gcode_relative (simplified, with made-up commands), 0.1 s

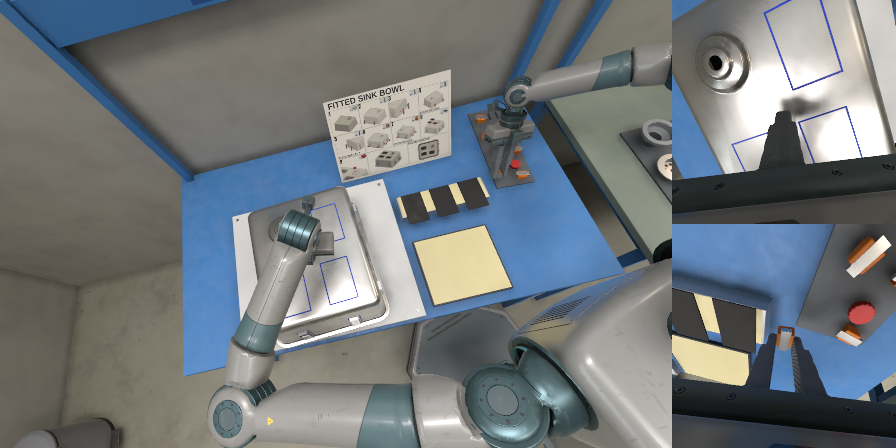R 511 -287 60, -39 24 -89, -28 -95 -13, 23. L 532 379 210, 16 5 -99, -46 -88 -12, 0. Base. Camera 221 351 1018, 40 -9 -91, -49 -86 -13

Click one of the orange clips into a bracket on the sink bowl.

T1 G91 G1 X5.4 Y19.3 Z4.9 A2.8 B-4.0 C3.6 S12.7
T2 G91 G1 X0.1 Y0.2 Z-2.9 A0.2 B0.0 C0.0 S0.0
